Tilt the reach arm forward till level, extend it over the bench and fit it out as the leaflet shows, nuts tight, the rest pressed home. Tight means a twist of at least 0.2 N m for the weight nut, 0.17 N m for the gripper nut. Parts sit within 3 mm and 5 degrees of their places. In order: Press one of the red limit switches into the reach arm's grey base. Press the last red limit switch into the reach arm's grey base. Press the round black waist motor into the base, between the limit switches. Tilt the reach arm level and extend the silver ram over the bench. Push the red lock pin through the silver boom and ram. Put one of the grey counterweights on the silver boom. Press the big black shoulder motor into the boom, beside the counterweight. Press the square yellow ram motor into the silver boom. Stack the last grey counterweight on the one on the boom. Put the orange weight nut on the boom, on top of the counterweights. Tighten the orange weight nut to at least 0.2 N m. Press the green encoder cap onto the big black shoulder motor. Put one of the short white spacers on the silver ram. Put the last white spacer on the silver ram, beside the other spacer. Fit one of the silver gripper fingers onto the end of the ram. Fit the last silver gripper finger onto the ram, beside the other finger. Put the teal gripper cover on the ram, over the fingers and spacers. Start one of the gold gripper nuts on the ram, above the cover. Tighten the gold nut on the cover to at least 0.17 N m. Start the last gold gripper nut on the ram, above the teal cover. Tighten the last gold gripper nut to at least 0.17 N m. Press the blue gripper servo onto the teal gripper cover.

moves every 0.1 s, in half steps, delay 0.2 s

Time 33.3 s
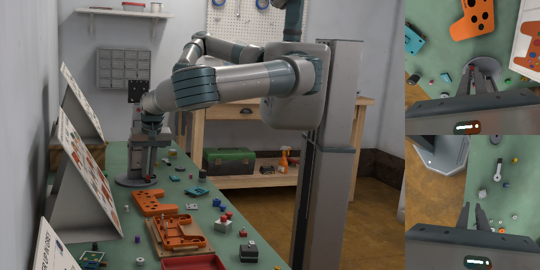C514 R482612697500600499404500471018e502515774 L461626596492596528404500472012e499538502

L502508501
L502508501
L502508501
hold
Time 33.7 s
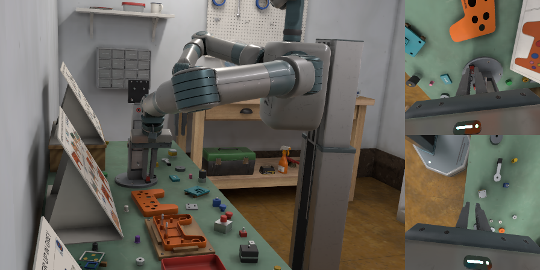C514 R482612697500600499404500471018e502515774 L461627596492596528404500472012e500539502

hold
L503514499
L503522499
L503524499
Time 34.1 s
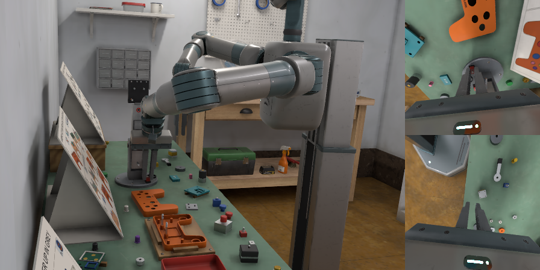C514 R482612697500600499404500471018e502515774 L461628596492596528404500472012e500539503

hold
L503522499498500499500
hold
hold
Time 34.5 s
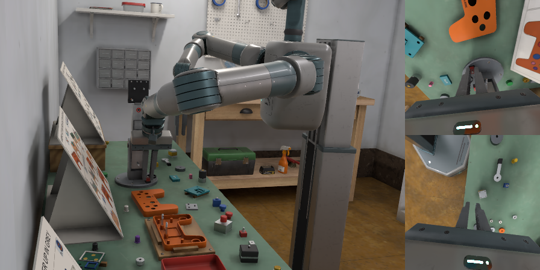C514 R482612697500600499404500471018e502515774 L461628596491595529404500472012e500540502

hold
L503508499
L503496499
L503494499
L503492499
Le497490503
hold
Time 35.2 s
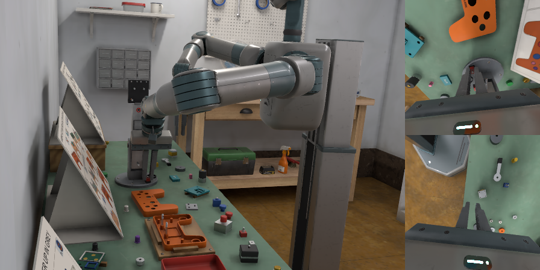C514 R482613697500600499404500471018e502516774 L461628596492596528404500472012e500540502

hold
hold
hold
L501492498500500500510
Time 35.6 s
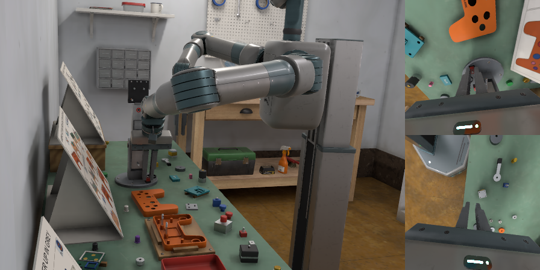C514 R482612697500600499404500471018e502515774 L461628596492596528404500472012e500539503

L501492498500500500506
hold
hold
hold
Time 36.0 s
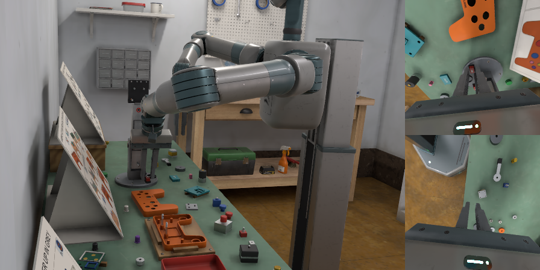C514 R482612697500600499404500471018e502515774 L461627596491596528404500472018e500538502

hold
hold
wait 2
L504500501
hold
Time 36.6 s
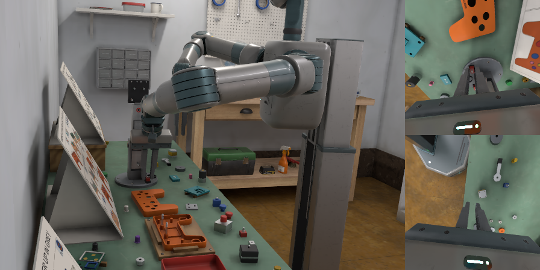C514 R482612697500600499404500471018e502515774 L461627596492596528404500472018e500538502

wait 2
R503498499502500501521 L505470491
L509444480
L528426450496500499500
R504498495500500500500 L552432421492500497500
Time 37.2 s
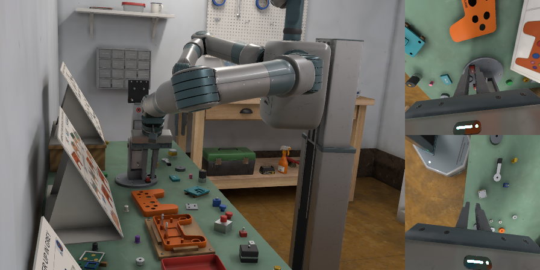C514 R482612697500600500404500471019e502515774 L461627596492596528404500472018e500538502

R511498468496500499500 L573450396489500496500e577460429
R521498433492500497500 L586470384487500495500e589470425
R532498393489500496500 L594486380487500495500e600482424
R542496364487500495500 L597494377487500495500e610490425
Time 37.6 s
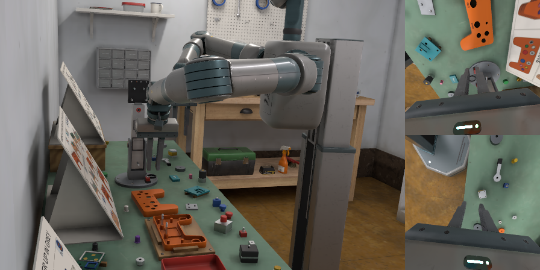C514 R482612696500600499404500471039e501515773 L468616585492597525404500472018e509531493

R548498345484500497500 L597496377487500495500e621494425
R550498340482500496500 L599498375487500495500
R550498340480500495500 L599496377487500495500
R552498340481500494500 L600498380487500495500
